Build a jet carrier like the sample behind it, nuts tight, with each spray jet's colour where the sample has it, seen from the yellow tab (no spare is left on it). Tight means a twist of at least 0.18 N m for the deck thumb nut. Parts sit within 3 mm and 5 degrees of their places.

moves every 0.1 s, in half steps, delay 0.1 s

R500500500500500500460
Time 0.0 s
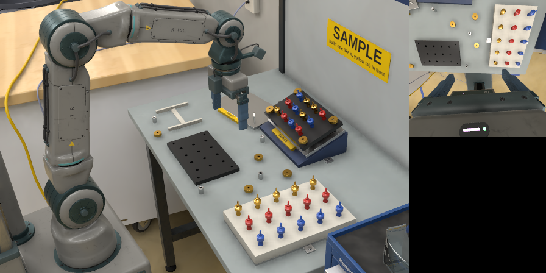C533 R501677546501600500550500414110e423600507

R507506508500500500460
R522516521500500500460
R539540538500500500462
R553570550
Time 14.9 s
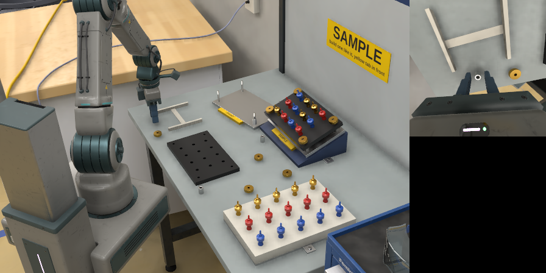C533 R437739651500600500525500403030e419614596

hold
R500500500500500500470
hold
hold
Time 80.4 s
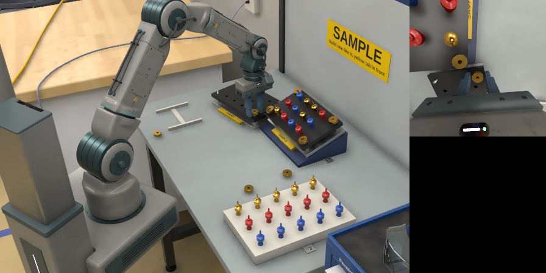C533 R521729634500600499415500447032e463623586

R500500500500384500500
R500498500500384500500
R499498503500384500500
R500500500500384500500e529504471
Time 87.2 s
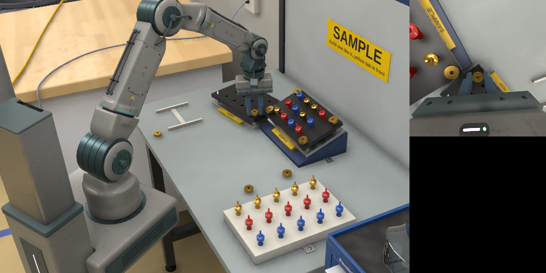C533 R521729634500600500400500497025e460624590

hold
R500500500500452500510
R500500500500406500507e523496476
R500500500500384500500
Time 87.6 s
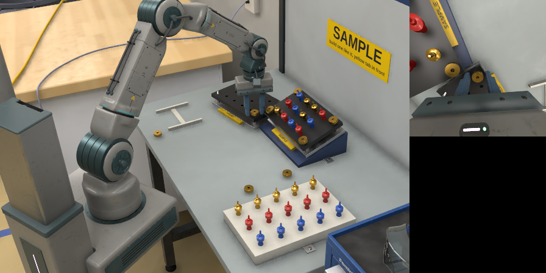C533 R521729634500600500403500476032e461624589

R500500500500384500500
R499500503500384500500
R501498502501384502500
R502498499501384502500
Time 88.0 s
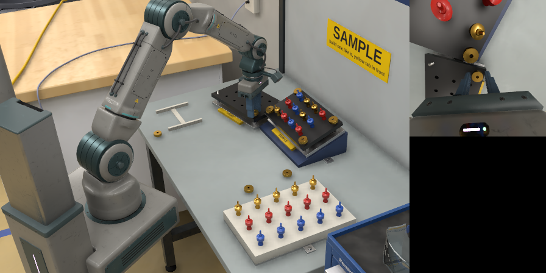C533 R520729634501600500444500417032e465623584

R500500500500384500500
R500500500502382499500e527502472
R500500500500398500468
R502500499500478500500
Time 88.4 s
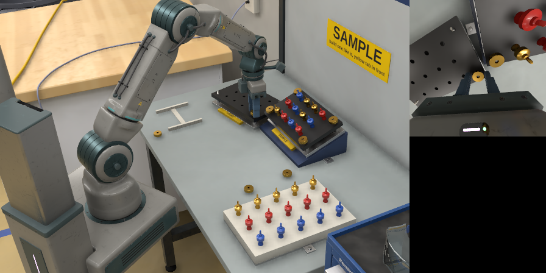C533 R521729634500600500534500406031e470623579

R500500500500562500500
R500500500500608500500
R500500500500616500500
R500500500500616500500
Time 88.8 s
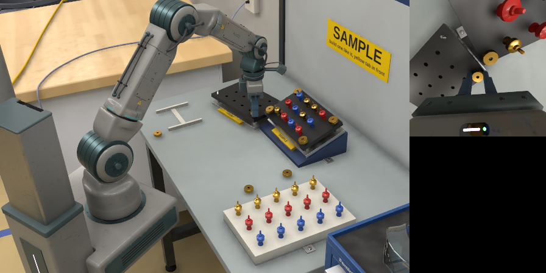C533 R521729634500600500493500400024e469623580

R500500500500616500500
R499500498500618500500
R499500498498618501500e480502521
R499500498498616501500
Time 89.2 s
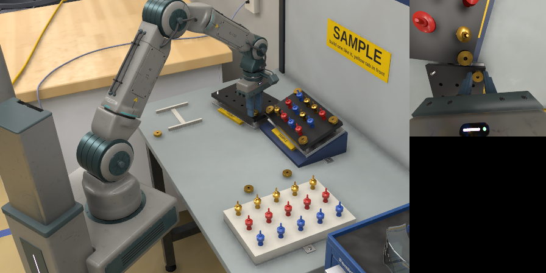C533 R521729634500600500421500439024e464623585

R499500498498608501500
R499500498500570500500
R499500498500528500500
hold
